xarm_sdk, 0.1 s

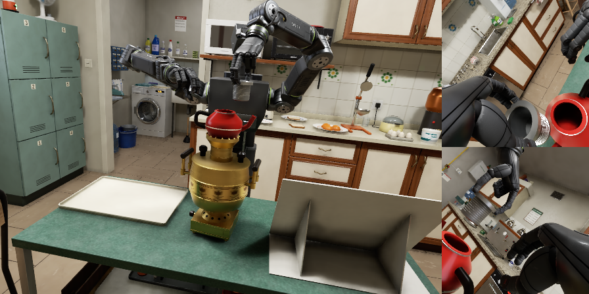R 563 -102 444, 53 44 -72, 55 47 69, 22, tips 12 22 104, 20 57 105, 5 57 105, -8 34 55, -18 32 50. L 576 42 498, -4 5 -100, -92 39 5, 52, tips 12 -7 105, 20 -72 105, 5 -72 105, -8 -35 47, -18 -35 43. Base. Camera 1371 96 532, -95 -12 -29, -15 99 8
right.set_servo_cartesian([562.8, -102.3, 444.2, 136.1, 0.2, 130.1])
right.set_gripper_position(229)
right.move_thumb(12.4, 22.4, 104.1)
right.move_index(19.8, 56.7, 105.2)
right.move_middle(5.0, 56.7, 104.9)
right.move_ring(-8.0, 34.2, 55.3)
right.move_little(-17.6, 32.3, 50.1)
left.set_servo_cartesian([575.7, 41.6, 497.9, 177.0, 1.9, -113.4])
left.set_gripper_position(549)
left.move_thumb(12.4, -7.3, 104.6)
left.move_index(19.7, -71.7, 105.2)
left.move_middle(5.0, -72.3, 105.2)
left.move_ring(-8.0, -35.4, 47.3)
left.move_little(-18.3, -35.2, 43.0)
base.move(0.0, 0.0, 0.0)

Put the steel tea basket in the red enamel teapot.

right.set_servo_cartesian([562.8, -102.8, 444.4, 136.1, 0.2, 130.1])
right.set_gripper_position(231)
right.move_index(19.8, 56.8, 105.2)
right.move_middle(5.0, 56.8, 104.9)
right.move_ring(-8.1, 34.2, 54.5)
right.move_little(-17.8, 32.7, 49.6)
left.set_servo_cartesian([561.5, -0.9, 483.1, 177.1, 1.8, -113.4])
left.set_gripper_position(396)
left.move_thumb(13.0, -24.9, 102.7)
left.move_index(18.9, -63.7, 104.8)
left.move_middle(5.1, -63.2, 104.0)
left.move_ring(-8.1, -35.5, 47.1)
left.move_little(-18.1, -35.2, 43.1)
